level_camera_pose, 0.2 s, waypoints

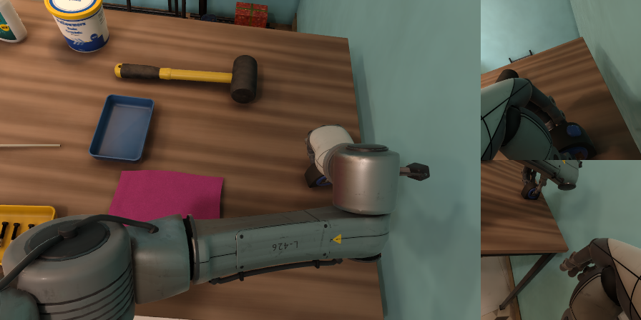R 64 472 -145, 0 100 0, 75 0 66, 104, tips 9 -10 133, 25 112 135, 7 113 135, -11 113 131. L 226 563 302, 21 98 4, 20 0 -98, 26, tips 15 -27 134, 24 -70 135, 6 -70 135, -11 -69 131. Camera 1414, 8 87 48, 100 -9 0
R516618214500600500575500566104t500500500i500500500m500500500r500500500 L557641326521598504520500402026t500500500i500500500m500500500r500500500

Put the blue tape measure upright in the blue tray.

L557639326520598504519500402012t503473491i499514495m500507498r500504499
